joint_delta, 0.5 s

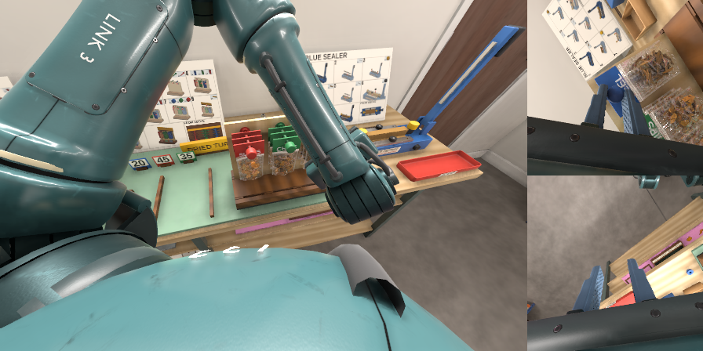R joints 130 70 -97 108 -66 115 32, 357 -346 332, 0 0 -100, -18 98 0, 34. L joints 123 -1 -120 122 56 -99 9, 450 32 224, 90 25 -36, -44 56 -71, 21. Torso joints 352. Base. Head 25 49. Camera 100 33 477, 59 27 -76, 42 -91 0

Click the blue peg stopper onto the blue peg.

L499499501499501498501513 B500500500 E501500
